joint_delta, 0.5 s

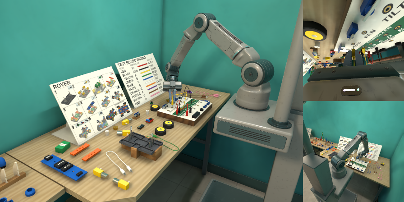R joints 19 54 3 97 28 68 -156, 492 -21 75, -36 60 -71, -87 -49 2, 11. Torso joints 536. Base. Camera -73 1168 609, 47 -80 -38, -85 -52 2

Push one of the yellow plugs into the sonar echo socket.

R510444490506489522524490 B500500500
